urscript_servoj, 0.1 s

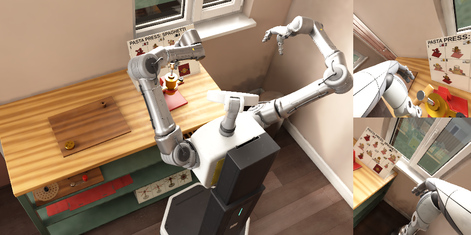R joints 42 147 -50 101 -31 55 155, 384 -544 348, 0 0 -100, 100 0 0, 104, tips 9 -10 133, 25 112 135, 7 113 135, -11 113 131. L joints 137 37 -99 106 110 -95 135, 559 2 299, 1 0 -100, -64 -77 0, 73, tips 11 -5 133, 25 -94 135, 6 -94 135, -11 -44 72. Torso joints 580. Base. Camera -576 711 1554, 51 -36 -78, -51 -86 6
servoj([0.7270, 2.5639, -0.8813, 1.7711, -0.5424, 0.9595, 2.7010]) # right
rq_move(0) # right
set_thumb([0.009, -0.010, 0.133]) # right
set_index([0.025, 0.112, 0.135]) # right
set_middle([0.007, 0.113, 0.135]) # right
set_ring([-0.011, 0.113, 0.131]) # right
servoj([2.3869, 0.6392, -1.7271, 1.8476, 1.9113, -1.6613, 2.3623]) # left
rq_move(76) # left
set_thumb([0.011, -0.005, 0.133]) # left
set_index([0.025, -0.094, 0.135]) # left
set_middle([0.006, -0.094, 0.135]) # left
set_ring([-0.011, -0.044, 0.072]) # left
set_torso([0.580])
set_base([0.000, 0.000, 0.0000])

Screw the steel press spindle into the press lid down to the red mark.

servoj([0.7275, 2.5621, -0.8837, 1.7692, -0.5428, 0.9593, 2.6988]) # right
servoj([2.3865, 0.6093, -1.7202, 1.8137, 1.9270, -1.6753, 2.3594]) # left
rq_move(79) # left
set_thumb([0.012, -0.007, 0.134]) # left
set_index([0.025, -0.093, 0.135]) # left
set_middle([0.006, -0.093, 0.135]) # left
set_ring([-0.011, -0.044, 0.071]) # left
set_base([0.000, 0.000, 0.0005])
